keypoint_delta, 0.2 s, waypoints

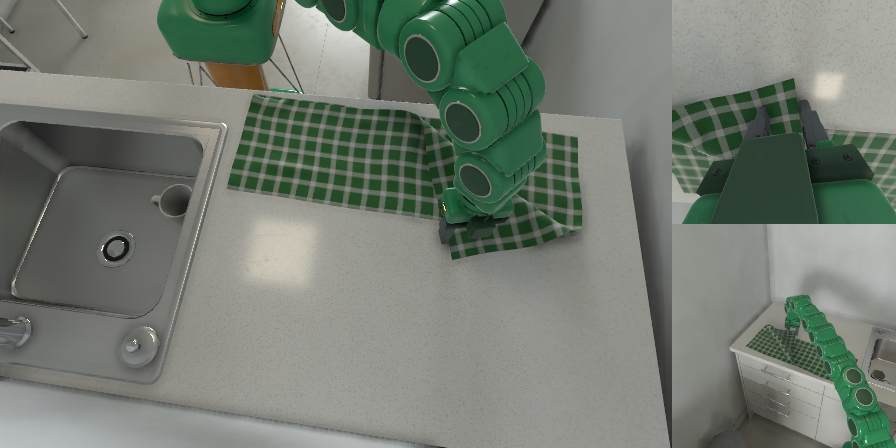R 189 639 221, 2 100 -10, -99 0 -11, 45. Camera 1564, -4 93 35, 100 5 0

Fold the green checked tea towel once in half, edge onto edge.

R503502500485501499515501503
